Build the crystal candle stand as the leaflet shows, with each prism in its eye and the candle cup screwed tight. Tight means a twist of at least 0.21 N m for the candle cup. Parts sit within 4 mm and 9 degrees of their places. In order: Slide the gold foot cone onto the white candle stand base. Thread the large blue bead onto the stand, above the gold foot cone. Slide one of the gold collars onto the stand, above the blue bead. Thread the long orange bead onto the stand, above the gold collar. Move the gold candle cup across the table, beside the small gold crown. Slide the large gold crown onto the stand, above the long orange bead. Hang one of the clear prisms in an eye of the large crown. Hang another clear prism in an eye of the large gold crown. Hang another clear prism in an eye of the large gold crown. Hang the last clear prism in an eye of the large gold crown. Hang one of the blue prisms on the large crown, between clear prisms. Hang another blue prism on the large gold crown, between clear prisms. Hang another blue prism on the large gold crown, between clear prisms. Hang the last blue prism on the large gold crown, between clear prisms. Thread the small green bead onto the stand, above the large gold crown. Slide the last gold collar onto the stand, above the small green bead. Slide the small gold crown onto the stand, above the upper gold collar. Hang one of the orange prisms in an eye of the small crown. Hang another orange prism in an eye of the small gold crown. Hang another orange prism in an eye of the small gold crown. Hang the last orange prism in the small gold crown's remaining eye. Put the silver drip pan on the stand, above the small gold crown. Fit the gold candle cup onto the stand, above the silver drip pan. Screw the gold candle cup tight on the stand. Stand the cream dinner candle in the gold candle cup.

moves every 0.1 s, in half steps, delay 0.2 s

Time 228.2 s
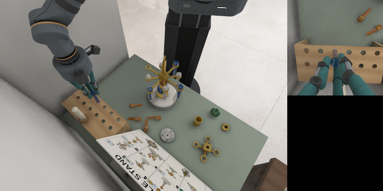C559 R440631335500600499600500505021e487529359

R502462499
R510450501
R517436502
R522426501e530462508
R524424502
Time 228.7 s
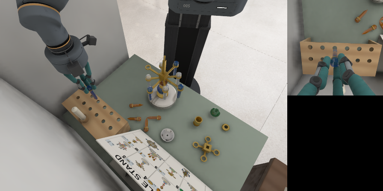C559 R441619335499600499600501505021e490521360

R533428509
R543436514
R556456528
R566478538502502499500
R571492542
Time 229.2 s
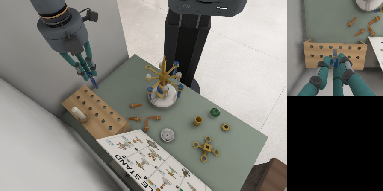C559 R450601337499600499600501505021e502509365

R571496542
R569500543
R570500544503502498500
R572500543
R571498542502502499500
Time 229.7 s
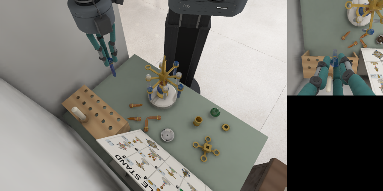C559 R469599348499600499600501504021e520500372

R571498542
R571500542
R570502540501502497500
R565504539
R547514528
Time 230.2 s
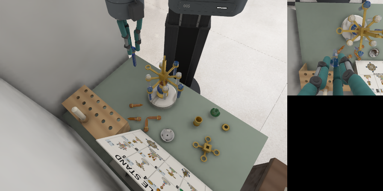C559 R488599360499600499600501503021e536493381

R525526515
R509528507
R501526502
R498520501
R500516500
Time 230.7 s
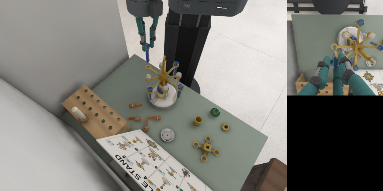C559 R497604365500600499600500502021e538493382

R500510500
hold
hold
hold
R500504500
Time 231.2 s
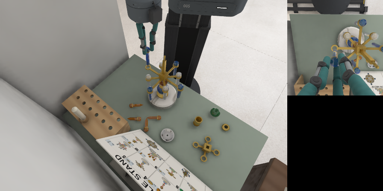C559 R496607365500600499600500502021e537493382

R498508501
R499512503
R499514503
R500512500501502502500
R500512500
R502512499
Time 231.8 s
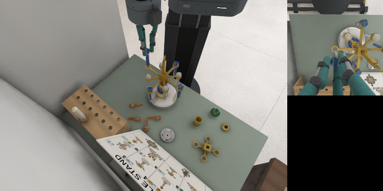C559 R496610365500600499600500502021e535495381

R500512500
R500512500e497510499
R500514500e495512499
R500512500e495508499
R500512500
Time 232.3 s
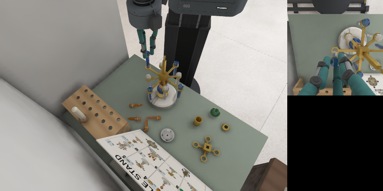C559 R496613365500600500600500501021e534497380

R500514500
R501516502
R500518500
R500520500
R500522500
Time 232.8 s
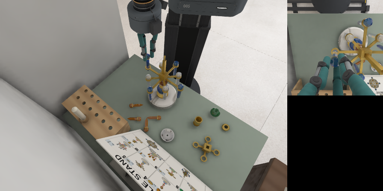C559 R496617365500600500600500501021e531498380

R500522500
R499520498
R500520500
R500520500
R500522500
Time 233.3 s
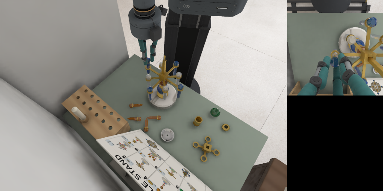C559 R496623365500600500600500501021e528501378

R500520500
R500520500
R500516500
R500512500
R500510500
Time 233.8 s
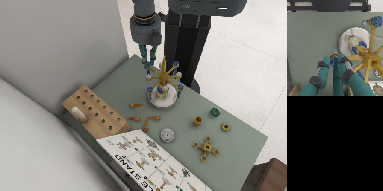C559 R496629365500600500600500501021e525505377

R500508500
hold
hold
R500500500
hold
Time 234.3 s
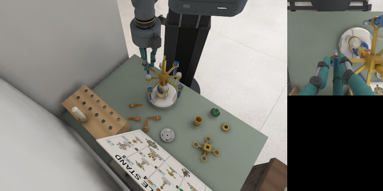C559 R496631365499600500600501501021e524506376

R500500500500498500519
hold
hold
hold
hold
hold
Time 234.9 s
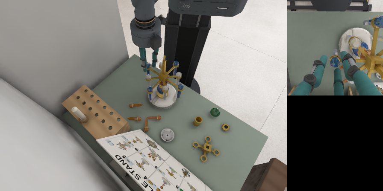C559 R496631365499600500600501502040e524506376

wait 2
R500490500
R500476500
R500460500
R500448500
R500442500
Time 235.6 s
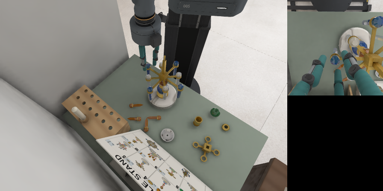C559 R496626365499600500600501502040e527503378

R500440500
R500440500
R500438500
R500438500
R502438499
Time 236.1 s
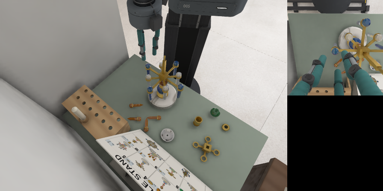C559 R496609365499600500600501502040e536494381

R507438496
R516440491
R536450479
R561466466501500497532
R578484459
